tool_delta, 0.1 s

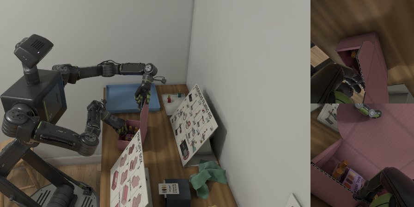R -165 1090 1307, 19 98 -3, 97 -19 -16, 0, tips 15 39 123, 23 51 125, 5 52 124, -10 43 56, -22 42 51. L -34 938 1371, 5 22 -97, 48 -86 -17, 48, tips 15 -15 124, 24 -78 125, 7 -78 126, -10 -40 66, -21 -40 59. Base. Camera 1142, 1 56 83, 100 -3 0

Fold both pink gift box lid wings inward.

R499500506500499500500t503523490i497487494m500491495r500500500l501499501 L493497497496496517501t500500500i500500500m500500500r500500500l500500500 B500500500
